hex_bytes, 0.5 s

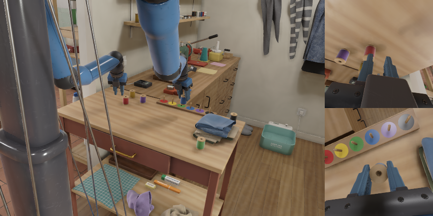R 150 484 1216, 23 93 28, 77 0 -64, 35. L -205 502 1273, 2 93 38, -100 0 6, 26. Base. Camera 1419, 3 42 91, 100 -7 0

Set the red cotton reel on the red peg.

800800800800800800B0D7FF7FB804800800800B979FE7797FD
